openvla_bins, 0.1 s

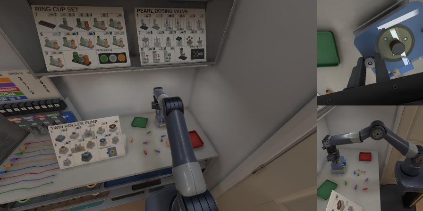R -3 72 940, 0 79 61, 100 -4 5, 18. Base. Camera 774, 0 -78 -62

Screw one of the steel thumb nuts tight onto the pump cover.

127 128 128 128 164 156 20 128 128 128
